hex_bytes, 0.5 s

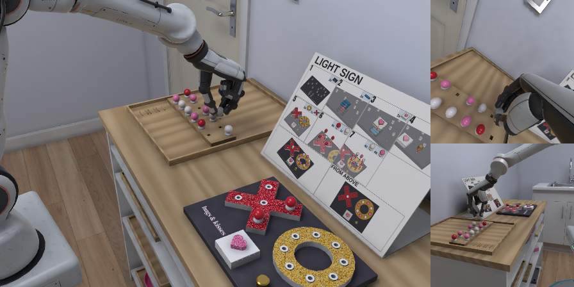R 14 554 1042, 0 100 0, 89 1 46, 12, tips 21 49 176, 34 82 178, 9 83 178, -14 61 79, -31 59 72. Base. Camera 639, 0 54 84, 100 0 0

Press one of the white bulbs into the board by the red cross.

4966BD68C800800800FFF8098177F6800800800800800800800800800800800800800800800
